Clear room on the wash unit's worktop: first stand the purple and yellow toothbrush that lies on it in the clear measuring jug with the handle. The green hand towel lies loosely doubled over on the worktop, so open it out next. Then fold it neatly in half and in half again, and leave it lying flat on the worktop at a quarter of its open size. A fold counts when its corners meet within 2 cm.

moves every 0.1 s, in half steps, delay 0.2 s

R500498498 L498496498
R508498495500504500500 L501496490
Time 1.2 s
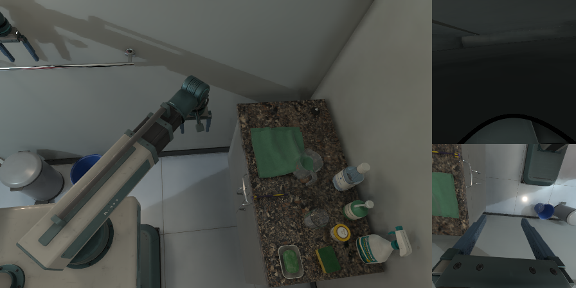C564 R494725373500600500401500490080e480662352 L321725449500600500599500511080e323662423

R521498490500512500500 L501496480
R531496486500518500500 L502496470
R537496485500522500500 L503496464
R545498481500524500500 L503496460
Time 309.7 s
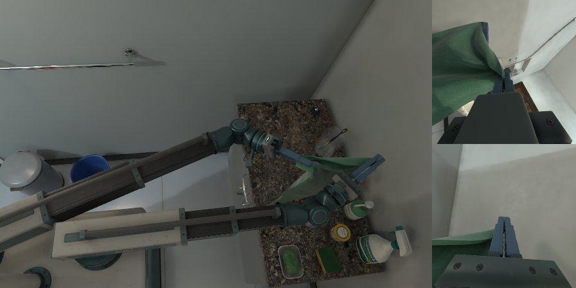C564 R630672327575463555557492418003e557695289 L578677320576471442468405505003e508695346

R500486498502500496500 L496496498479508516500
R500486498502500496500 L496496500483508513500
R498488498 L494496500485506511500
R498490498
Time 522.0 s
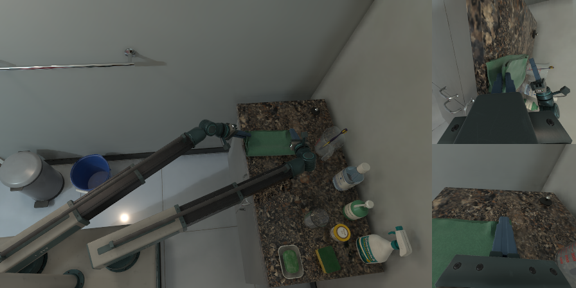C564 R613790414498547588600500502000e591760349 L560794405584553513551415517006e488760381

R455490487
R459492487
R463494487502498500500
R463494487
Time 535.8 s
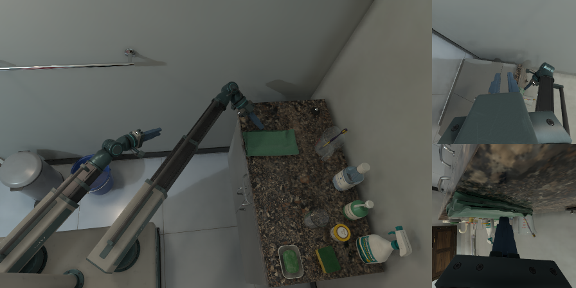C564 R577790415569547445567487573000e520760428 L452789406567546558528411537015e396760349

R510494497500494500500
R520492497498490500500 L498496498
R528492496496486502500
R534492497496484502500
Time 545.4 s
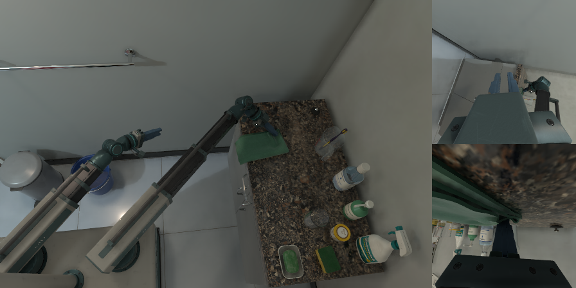C564 R596797410574558467542499591000e534760411 L452789406567546558528411537015e396760349

R520496503500496500500
R520496503
R520496503502498500500
R518496503502496500500
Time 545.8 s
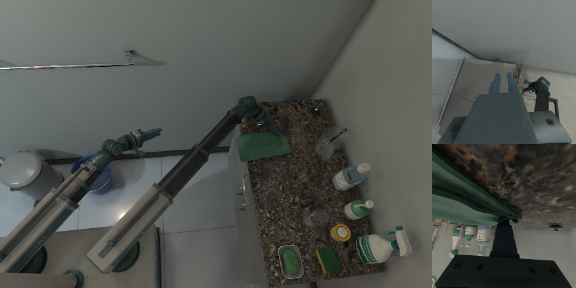C564 R600797411575558468540499592000e538760411 L452789406567546558528411537015e396760349

R518496501
R516496501500498500500
R510496501
hold
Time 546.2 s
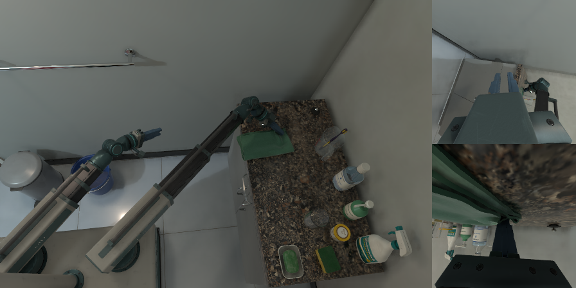C564 R604797412575558470538499593000e541760411 L452789406567546558528411537015e396760349

hold
R504496498500498500500
R508496501
R510498501500498500500
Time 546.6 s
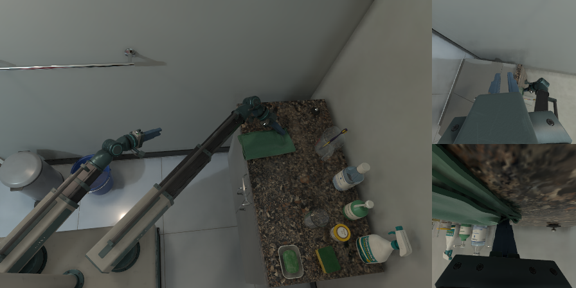C564 R606797412576558470537499593000e542760412 L452789406567546558528411537015e396760349

R510498501
R512496501502496500500
R516496503
R516496503500496500500
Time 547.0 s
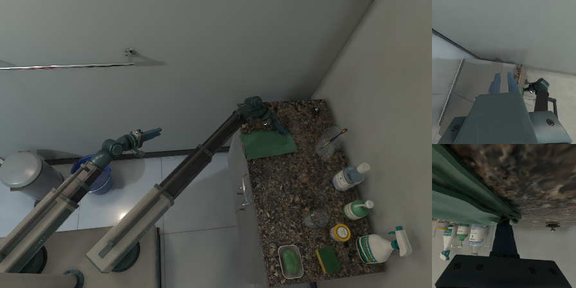C564 R608797413576558471536499593000e544760412 L452789406567546558528411537015e396760349

R516496503
R516496501500496500500
R518496501
R516496501502496500500
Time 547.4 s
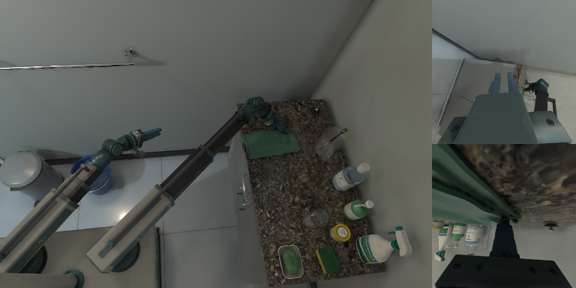C564 R611797414577558473533499594000e546760412 L452789406567546558528411537015e396760349

R516498503
R516496501500496502500
R516496501
R514496501500498500500
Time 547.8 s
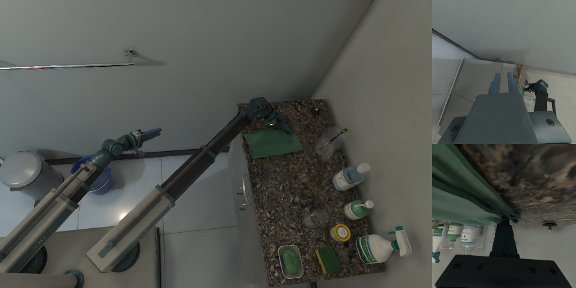C564 R615797415577558475531499595000e549760411 L452789406567546558528411537015e396760349

R514496501502498500500
R512496501502498500500
R508496501500498500500
R504496500
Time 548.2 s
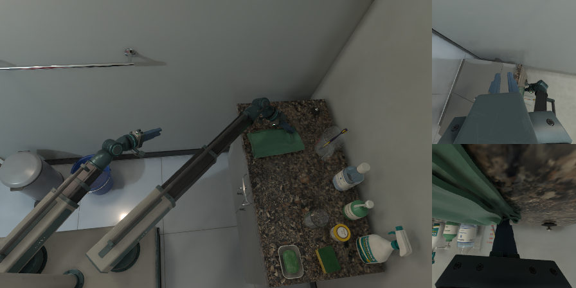C564 R618797415578558477529499596000e552760411 L452789406567546558528411537015e396760349

R502496500
hold
hold
R500488500500500496500
R500482500499500492500
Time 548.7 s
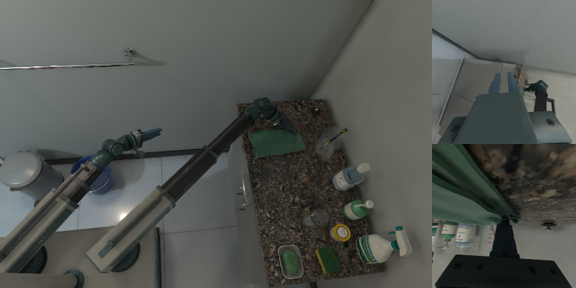C564 R619797415578558477529499596000e553760411 L452789406567546558528411537015e396760349

R500478500497498490500
R498474498497498490500
R498474496497500490500
R498474496499502490500
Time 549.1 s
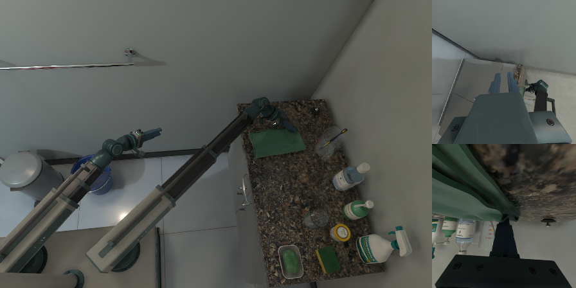C564 R619794416581553477528499596000e551760411 L453789406567546558528411537015e396760349

R496478498499502492500
R488482497498502494500
R470486496500508494500
R452488496504516496500
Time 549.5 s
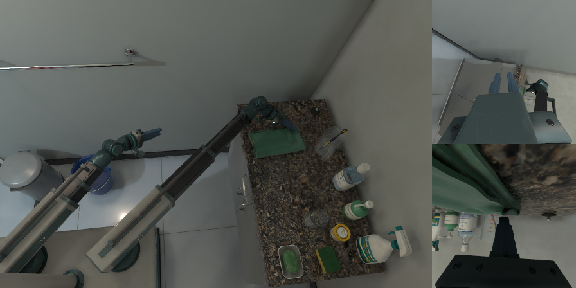C564 R618791415584547475529499596000e549760412 L452789406567546558528411537015e396760349

R442490498504520496500
R438492497506520496500
R440492496506520496500
R444494494504518498500
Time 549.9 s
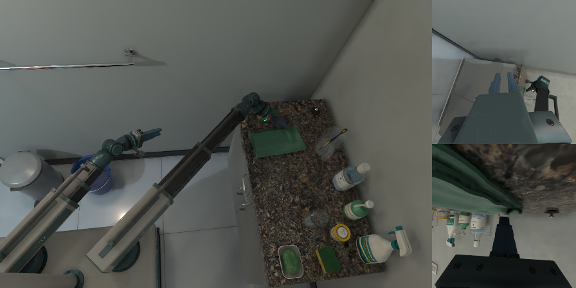C564 R608790415583545466540496592000e542760416 L452789406567546558528411537015e396760349

R446496496504518498500
R446496498504518498500
R448498498504518498500
R452498498504518500500
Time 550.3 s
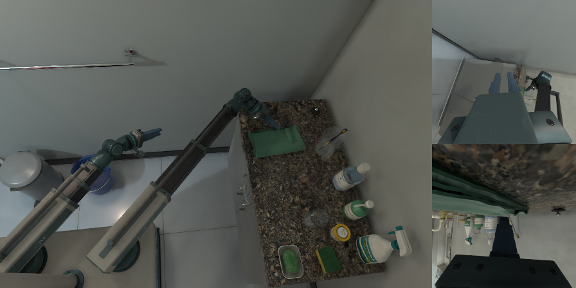C564 R596789415578545457552491585000e533760420 L452789406567546558528411537015e396760349

R452498500504516500500
R456498501504514498500
R460498499504514498500
R466498499504512500500
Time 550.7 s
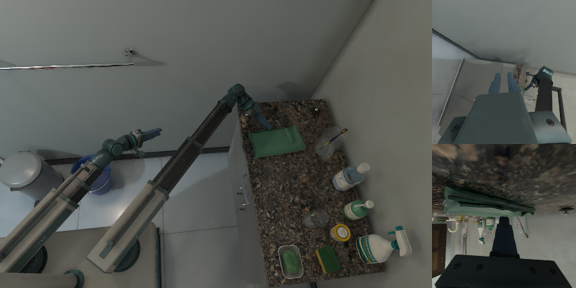C564 R585790415573546449562488578000e527760425 L452789406567546558528411537015e396760349

R480496499
hold
hold
hold
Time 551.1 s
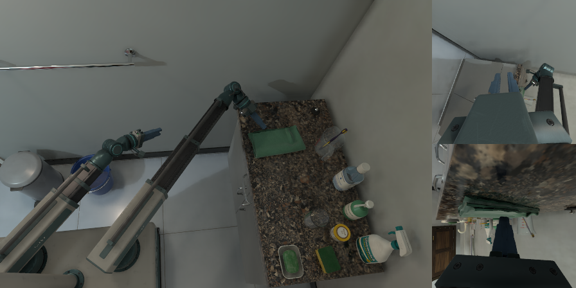C564 R580790415569547445567487573000e523760428 L452789406567546558528411537015e396760349

R493496491500500502500
R485496485498498504500
R481496481496496504500
R481496481496496504500
R481498481498498506500
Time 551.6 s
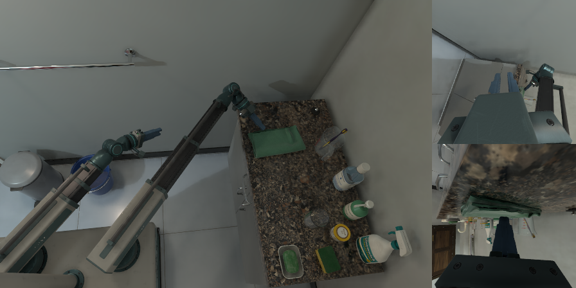C564 R578791413569547445566489574000e522760427 L452789406567546558528411537015e396760349

R482500479498498506500
R483500481498496506500
R485502485498496506500
R489504487499498508500
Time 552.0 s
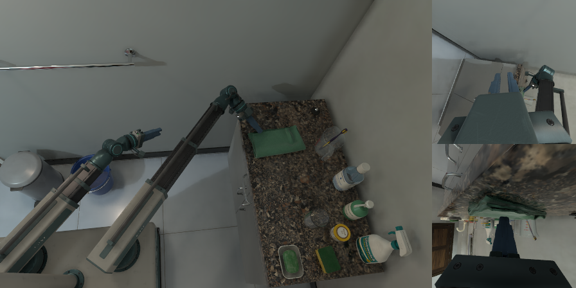C564 R574791409568548445565493576000e518760422 L452789406567546558528411537015e396760349

R491506489501498508500
R495508492501498508500
R495510492503498508500
R496508494504498506500
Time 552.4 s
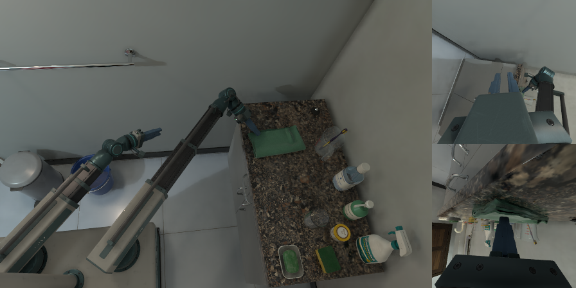C564 R572793407567552447563497577000e517760419 L452789406567546558528411537015e396760349

R498502496502500504500
R498498498
hold
R496496498
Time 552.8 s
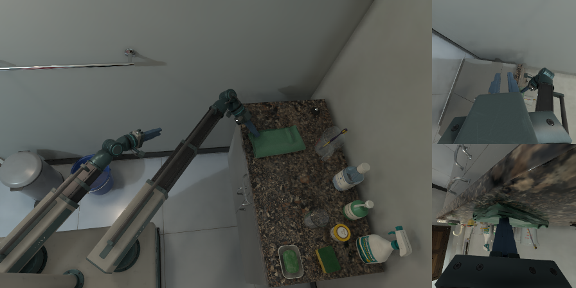C564 R572795406565555448563499578000e517760418 L452789406567546558528411537015e396760349

R494496500
R494496500
R492496499
R492496501
R492496501
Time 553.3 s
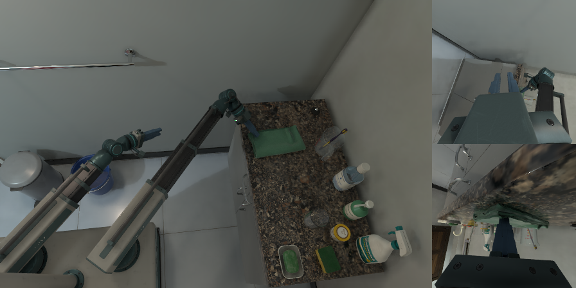C564 R571796407565555448563499578000e517760418 L452789406567546558528411537015e396760349

R492496501
R490496501
R492496501
R494496502
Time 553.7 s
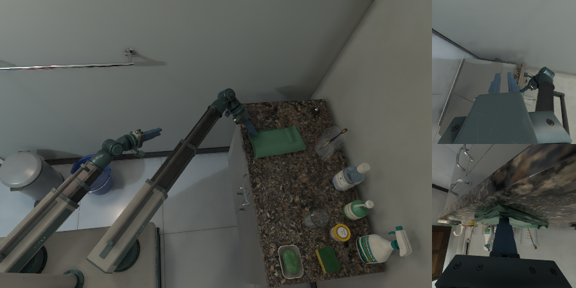C564 R570796407565555448563499578000e515760418 L452789406567546558528411537015e396760349

hold
hold
hold
R498492498
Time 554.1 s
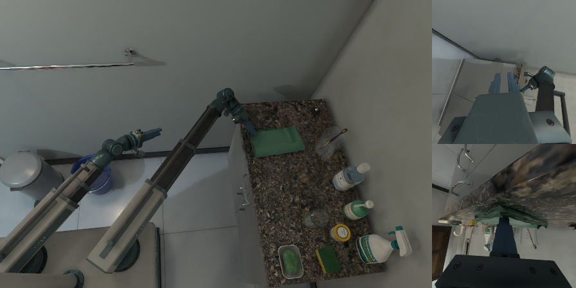C564 R568796408565555448563499578000e514760419 L452789406567546558528411537015e396760349

R498488498498500498500
R498484498496500496500
R498482498496500496500
R500484498496500496500
R502484500496500496500
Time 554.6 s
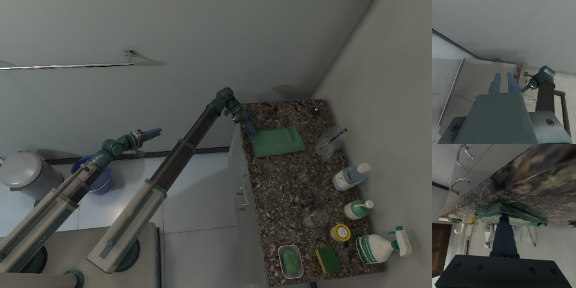C564 R568794408566552447563499578000e514760419 L452789406567546558528411537015e396760349

R506486502498500494500
R512488507502502494500
R519488511503504492500
R525488514505504492500
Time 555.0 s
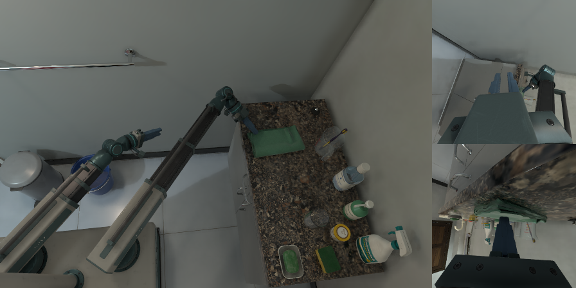C564 R570792409568549446563498578000e514760421 L452789406567546558528411537015e396760349

R529490516507504492500
R531492516507506492500
R529492518507506492500
R523494516506504494500
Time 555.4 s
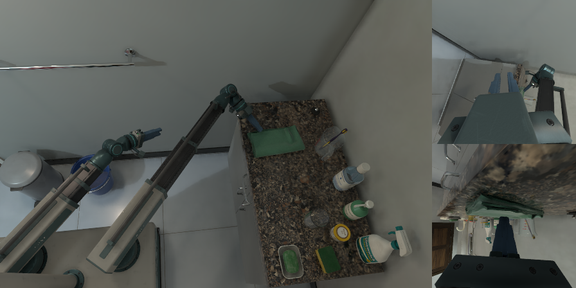C564 R576790412569547445566492575000e518760424 L452789406567546558528411537015e396760349

R512494507
R502494500
hold
hold
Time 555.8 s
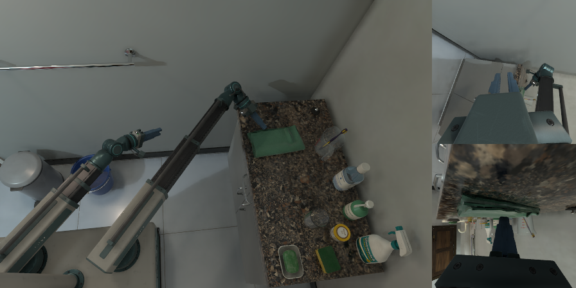C564 R580790415569547445567487573000e523760428 L452789406567546558528411537015e396760349

hold
R504494498504498496500 L498496498500498500500
R512492499511496491500
R516490499513494489500 L498496498498498498500
R518490501513492489500 L500496498496498498503
R520490501513492489500 L500496498496500498500
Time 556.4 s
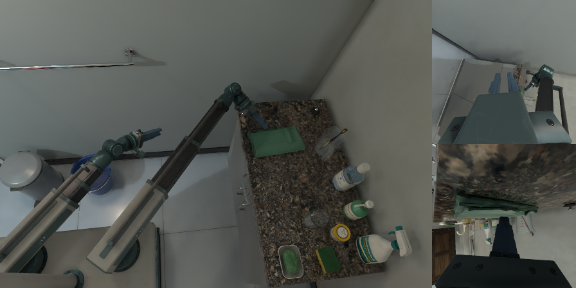C564 R582790415572546448565481574000e523760427 L452789406567546559528411537015e396760348

R520488501515492489500 L500496498496500498500
R522488502517490487500 L500496498496498496495
R524488502519490487500 L500496498494498496500
R524490502519490487500 L500498498494498494500
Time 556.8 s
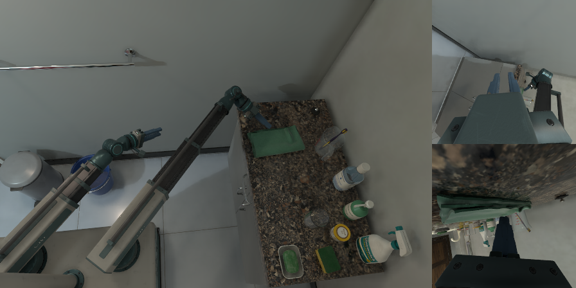C564 R587789416579544458558468575000e523760422 L453789406567546558526412540018e396760349

R522490502521488490500 L500496498494496494500
R524492502523488490500 L502496498492496493500
R526490500523486490500 L502496498490498493500
R528492502525484492500 L502498498491498491500
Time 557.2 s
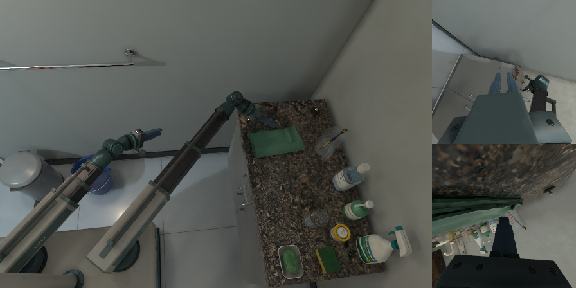C564 R592788417586543471549452573000e524760415 L453789406568546557521413545013e396760349

R526492502527486494500 L504496498491496491497
R528492500526486496500 L506496498491496491506
R530494502528482496500 L510496499489496491500
R530494502530480498500 L518496497487498489500
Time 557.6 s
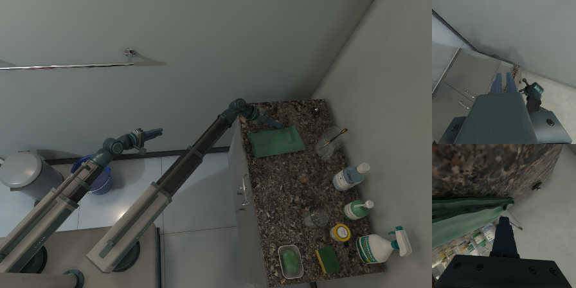C564 R599787418590541488538436566000e526760406 L454789406570546556514416552009e397760350

R532494502532480500500 L530496496485498487500
R534496503532480504500 L544498499481496487500
R536496505532478506500 L556498500479496486500
R536494505533476508500 L566496499477498484503
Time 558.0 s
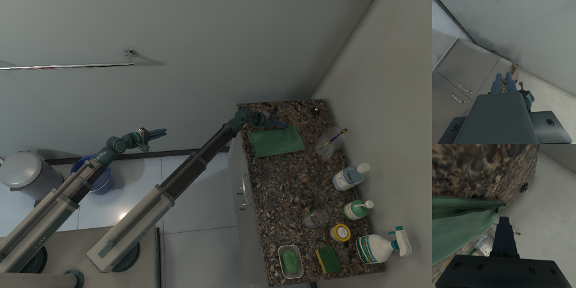C564 R606787418590541511529421555000e532760394 L460789406572546552506421561009e399760352

R532494502531476510500 L574496497477498484503
R528496502527480510500 L576496498477498484503
R526496500525480512500 L580496498475498484497
R522496500521482512500 L578496498477496486500
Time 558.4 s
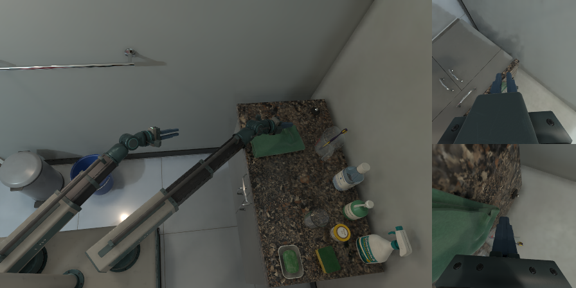C564 R614787420584541536527412539000e541760381 L476789406576546546496433574012e410760357

R516494497517486509500 L575496495479496488500
R510496499511488509500 L570494497479496488500
R506500498507488509500 L566494499479496488500
R504504498505490510500 L564496499481496491500
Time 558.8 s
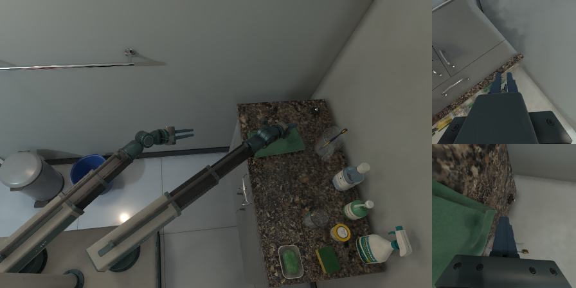C564 R619787420575542551530409530000e551760373 L493789406580546540488448585010e425760361

R502506498503494510500 L566496499483496491500
R500508500499496508500 L566496501482496493500
R498508500496498506500 L566496499482496493495
R498508498496498506500 L564496499482496493500
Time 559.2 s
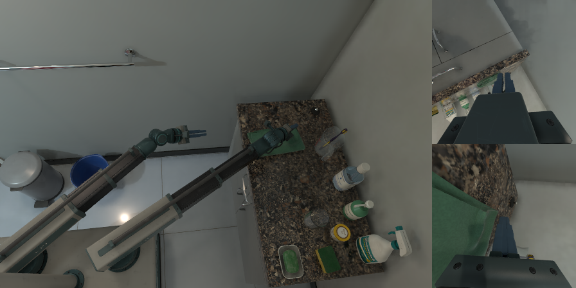C564 R620789420569545557535411529000e556760369 L508789406582546536482462591004e437760365

R498506498496500506500 L560496498484496493500
R498506498496500506500 L562496499484496495500
R496506500 L560496498486496495500
R498504498498500504500 L558496498486498495500
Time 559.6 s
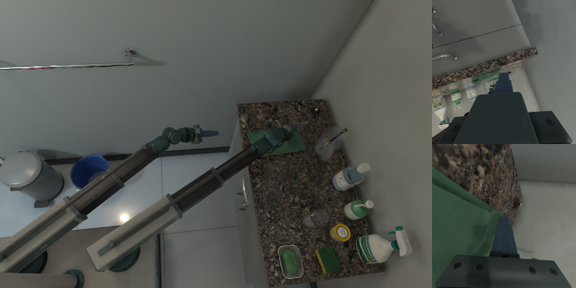C564 R620792420566549556538413532000e558760369 L523790406583546532477475594000e451760368

R498504498496500504500 L556496498486498495500
R498504498496500504500 L550498502488496497500
R498504500498500504500 L548496500488496497500
R498504498498500504500 L546496497490496497500
